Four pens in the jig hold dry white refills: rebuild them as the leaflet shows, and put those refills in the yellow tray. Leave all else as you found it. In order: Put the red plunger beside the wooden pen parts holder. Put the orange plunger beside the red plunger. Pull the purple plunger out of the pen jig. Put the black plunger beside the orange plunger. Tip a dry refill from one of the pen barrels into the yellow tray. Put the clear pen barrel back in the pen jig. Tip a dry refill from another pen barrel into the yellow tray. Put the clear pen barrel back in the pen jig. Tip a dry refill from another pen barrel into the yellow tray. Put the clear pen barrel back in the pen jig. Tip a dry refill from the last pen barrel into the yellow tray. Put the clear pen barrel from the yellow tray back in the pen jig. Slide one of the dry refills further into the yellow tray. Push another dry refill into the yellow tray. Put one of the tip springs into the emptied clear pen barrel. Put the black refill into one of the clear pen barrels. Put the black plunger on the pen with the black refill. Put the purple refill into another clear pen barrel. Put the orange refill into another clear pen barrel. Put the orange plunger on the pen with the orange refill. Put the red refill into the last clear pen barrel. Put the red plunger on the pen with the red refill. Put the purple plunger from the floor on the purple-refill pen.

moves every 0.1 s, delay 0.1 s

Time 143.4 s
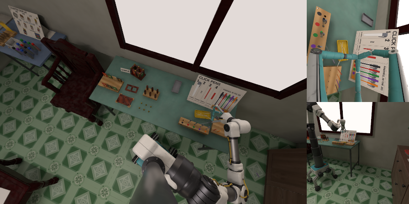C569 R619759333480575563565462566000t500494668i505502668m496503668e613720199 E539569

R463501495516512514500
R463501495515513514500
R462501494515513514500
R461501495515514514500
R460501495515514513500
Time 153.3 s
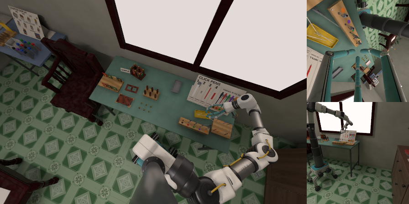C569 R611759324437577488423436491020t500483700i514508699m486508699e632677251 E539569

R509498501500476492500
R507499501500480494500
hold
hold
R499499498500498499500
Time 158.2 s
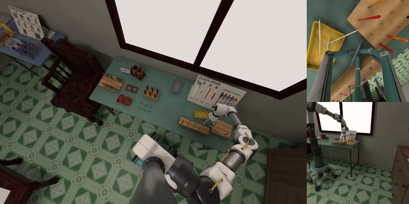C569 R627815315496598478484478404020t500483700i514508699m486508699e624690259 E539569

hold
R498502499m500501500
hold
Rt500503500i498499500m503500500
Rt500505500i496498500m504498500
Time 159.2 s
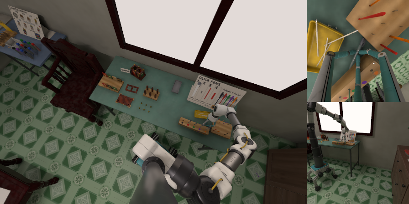C569 R628816314496598478484478404009t500487700i508505699m491506700e623691259 E539569

Ri500499500m505496499
Rt500502499i498499499m503497498
Rt500507498i493496497m506495497
hold
hold
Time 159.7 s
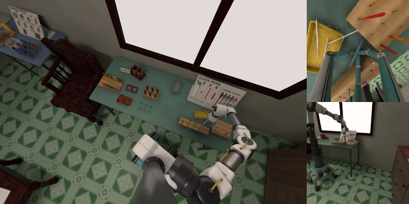C569 R628816314496598478484478404005t500487699i506504699m494505700e623691259 E539569

R496499501501502500500i495496498
R493499502501504500500
R490499503501506500500
R489499504501507500500i494496497m506495497
R489499504502507499500
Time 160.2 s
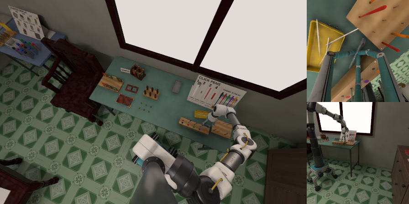C569 R626816315495598479479479404004t500488699i505503699m495505699e623691259 E539569

R488500504502507499500
R486499504502507499500
R483500505502507499500
R478499506503507499500
R475500506503507499500
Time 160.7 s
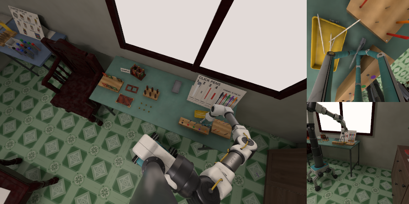C569 R621817317495598483469482407004t500488699i505503699m495505699e623691258 E539569

R473499506e499498504
R473500508502504500500
R472499509
R472499510i494496498
R471499511
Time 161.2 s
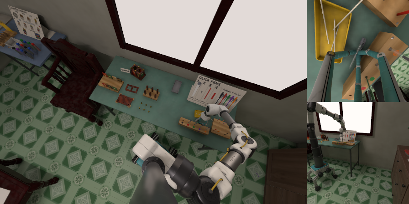C569 R610816321494599486463485408004t500488699i505503699m495505699e623690260 E539569

R472500511
R471500511
R471500510
R471500510
R472500510
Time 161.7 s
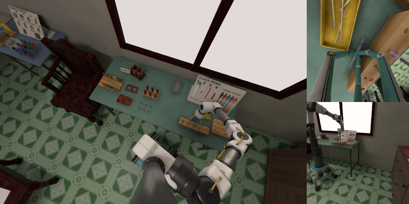C569 R598816326494599486463485408004t500488699i505504699m495505699e619691265 E539569

R474500510
R476500509
R484500505
R490500502
hold
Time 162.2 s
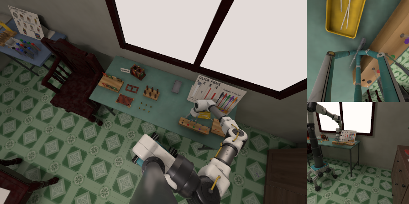C569 R589816329494599486463485408004t500488699i505503699m495505699e615692270 E539569

hold
hold
R495500504501503499500
R489500509501506499500
R484500514502509499500
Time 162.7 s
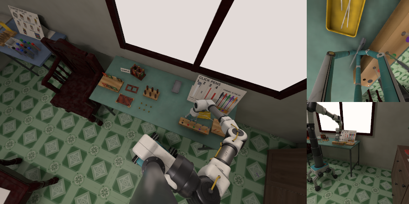C569 R588816330494599487461486409004t500488699i505503699m495505699e615692270 E539569

R482500515502510498500
R484500515503511498500
R486500514503513498500
R489500513502514499500
R492500511501515499500
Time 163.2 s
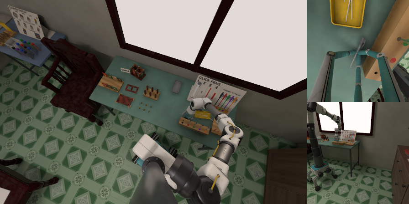C569 R582816337495599491447490416004t500488699i505503699m496505699e612693274 E539569

R496500509501516498500
R497500508501517498500
R498500507501517498500
R498500507501517499500
R498500507501517499500
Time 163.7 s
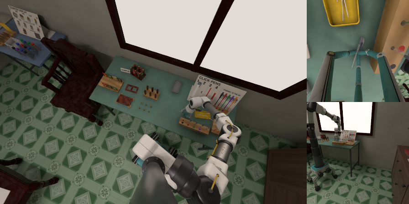C569 R581816340495600493428492431004t500488699i505503699m496505699e610694276 E539569

R498500508501517499500
R498500508501517498500
R498500508500517498500
R499500507500517498500
R499500508501517499500
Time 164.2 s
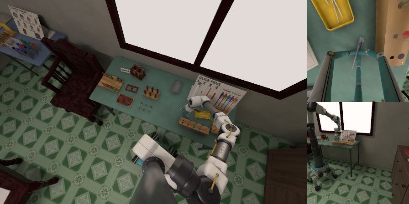C569 R580816344496600495414494450004t500488699i506503699m496506699e608694277 E539569

R498500507501517499500
R498501507501517499500
R498501508501517498500
R498500508501517498500
R498500508501517498500
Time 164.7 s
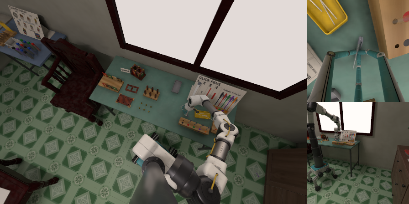C569 R580816347497600497404496473004t500488699i506502699m497506699e606695278 E539569

R499500508501516499500
R499501508500516499500
R498501507500517499500e493500506
R498501507500517498500
R498501507501517498500
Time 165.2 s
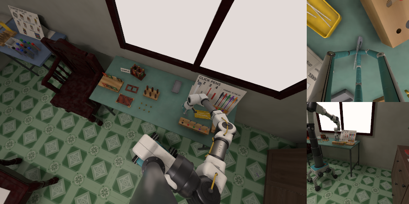C569 R579816350498600498400498497004t500488699i506502699m497506698e604695280 E539569

R498501508501517498500
R498501507501517499500
R498501507501514499500
R499501505500511499500t500504499i495499498m502495499
R499501503500507499500t500501500i498500500m500498500
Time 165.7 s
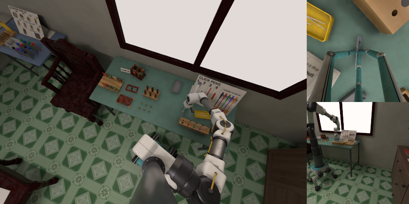C569 R579816353500600500402500520004t500488699i506501699m498506698e602694282 E539569

Rt500499500i500501500m499500500
Rt500499500i501501500m498501500
Rt500499500i501501500m497501500
Rt500498500i502501500m497501500
Rt500495500i506504500m492503501
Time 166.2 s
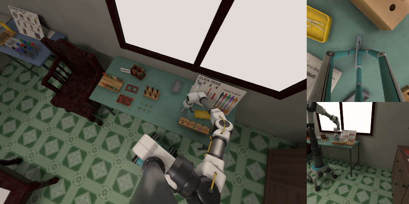C569 R579817354500600500403500524008t500485700i508503699m497507698e601695283 E539569

Rt500494499i507506500m487503501
Rm487502501
Rt500501500i502502500m495500501
Rt500503501m500499501
hold
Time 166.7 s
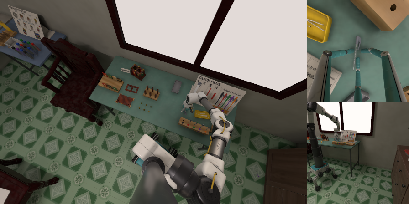C569 R579817354500600500403500524025t500480699i515508699m484510699e601695283 E539569

Rt500502499i496498499m504497499
Rt500505498i493496498m508495497
R499497500t500504499i495497499m505497498
R499491500t500502500i498499500
R499483500i499500500
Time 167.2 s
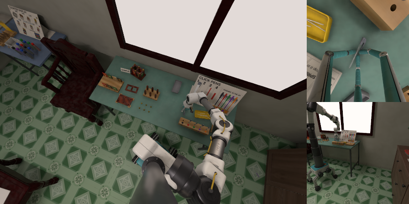C569 R579817354500600500403500524012t500486698i509505698m490506698e601695283 E539569

R499475499i502502501m498501501
R499471499t500497501i506503502m495503502
R499473499
R498478500
R499486500i501501500
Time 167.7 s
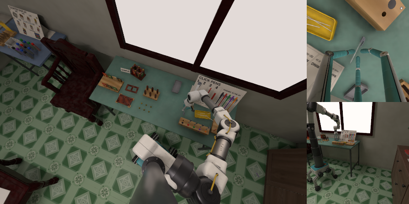C569 R579807354500600500403500524021t500483699i515508700m486509699e606689282 E539569

hold
hold
hold
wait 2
R498499499t500496501i503502501m496502501
Rt500478505i520511505m480511505
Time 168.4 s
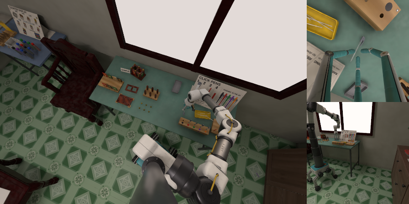C569 R579804354500600500403500524022t500483699i515509700m485509700e607687282 E539569

Rt500456506i540523505m460523505
R499499500t500440501i547527503m452527503
Rt500453497i537521497m462522497
Rt500469494i527516494m474515494
Rt500486496i517510495m483510495
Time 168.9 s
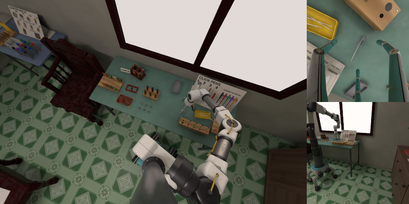C569 R579805354500600500403500524153t500413703i570540704m430541703e607687282 E539569

Rm490506497
hold
Rt500505500i496497500m505497500
Rt500511500i490494500m510494500
Rt500512500i491495499m510494500
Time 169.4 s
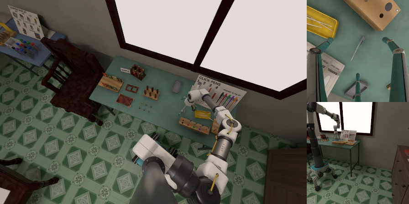C569 R579805354500600500403500524171t500408700i580546700m421546700e607687282 E539569

Rt500511500i492496499m509495500
Rt500511500i491495500m510495500
Rt500511500i490494500m510495500
Rt500511500i490494500m509494500
Rt500511500i490494500m509494500
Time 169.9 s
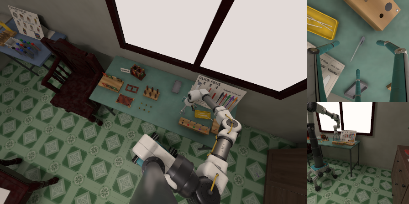C569 R579805354500600500403500524132t500428700i563536700m438537700e607687282 E539569

Rt500511500i490494500m509494500
Rt500511500i490494500m510495500
Rt500511500i490494500m510495500
Rt500511500i490494500m510494500
Rt500512500i490494500m510494500
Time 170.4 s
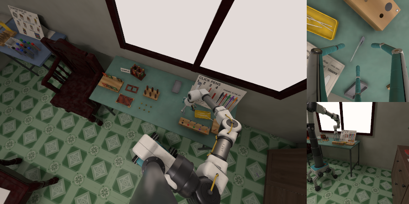C569 R579805354500600500403500524096t500446700i547527700m453528700e607687282 E539569

Rt500512493i490494495m510494496
Rt500512482i489494485m510494486
Rt500512470i490494474m510494475
Rt500511477i490495475m510494474
Rt500511488i492496484m509495483
